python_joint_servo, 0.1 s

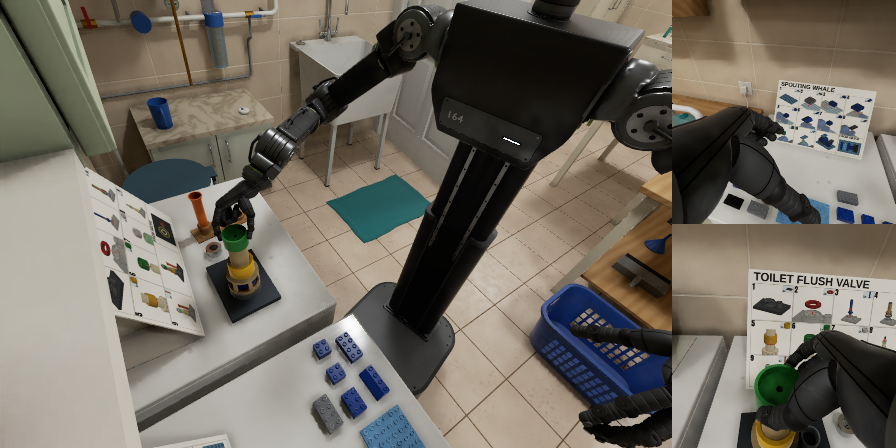R joints 4 45 -15 112 20 -54 83, 529 -283 1064, 36 46 -81, 79 -61 0, 29, tips 15 11 104, 13 67 105, 5 38 53, -9 36 47, -18 35 43. L joints -6 70 14 131 65 -58 71, 462 282 1257, 22 -61 -77, -94 -34 1, 81, tips 13 10 103, 18 -89 104, 3 -90 105, -11 -90 102, -24 -88 86. Torso joints 939. Base. Camera 750 148 1581, -56 -42 -71, -67 74 9
right.servo_j([0.063, 0.788, -0.268, 1.948, 0.354, -0.948, 1.441])
right.gripper.move(0.029)
right.move_thumb(0.015, 0.011, 0.104)
right.move_index(0.013, 0.067, 0.105)
right.move_middle(0.005, 0.038, 0.053)
right.move_ring(-0.009, 0.036, 0.047)
right.move_little(-0.018, 0.035, 0.043)
left.servo_j([-0.109, 1.215, 0.251, 2.286, 1.142, -1.020, 1.240])
left.gripper.move(0.081)
left.move_thumb(0.013, 0.010, 0.103)
left.move_index(0.018, -0.089, 0.104)
left.move_middle(0.003, -0.090, 0.105)
left.move_ring(-0.011, -0.090, 0.102)
left.move_little(-0.024, -0.088, 0.086)
torso.move(0.939)
base.move(0.000, 0.000, 0.000)

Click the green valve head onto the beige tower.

right.servo_j([0.062, 0.779, -0.276, 1.928, 0.347, -0.937, 1.438])
right.gripper.move(0.014)
right.move_thumb(0.013, 0.035, 0.099)
right.move_index(0.015, 0.043, 0.100)
right.move_middle(0.005, 0.037, 0.054)
left.servo_j([-0.098, 1.220, 0.240, 2.284, 1.141, -1.019, 1.245])
